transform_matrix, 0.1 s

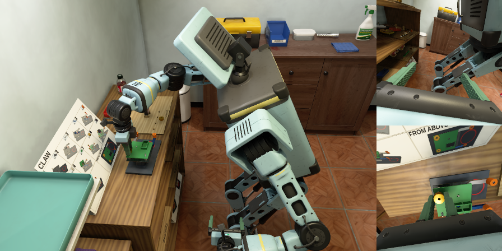R 572 87 972, -1 -1 -100, -3 -100 1, 24. L 166 287 753, -8 -96 -27, -100 8 1, 110. Base. Camera 260 990 1839, 5 -77 -63, -100 -2 -4
right matrix: 1.000 -0.027 -0.008 0.572 -0.027 -1.000 -0.007 0.087 -0.008 0.008 -1.000 0.972; gripper: 0.024
left matrix: -0.010 -0.996 -0.085 0.166 -0.271 0.084 -0.959 0.287 0.963 0.013 -0.271 0.753; gripper: 0.110
base: 0.000 0.000 0.000

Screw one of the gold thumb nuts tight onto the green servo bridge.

right matrix: 1.000 -0.026 -0.007 0.573 -0.026 -1.000 -0.007 0.088 -0.007 0.008 -1.000 0.972; gripper: 0.014
left matrix: -0.010 -0.996 -0.085 0.166 -0.271 0.084 -0.959 0.287 0.963 0.013 -0.270 0.753
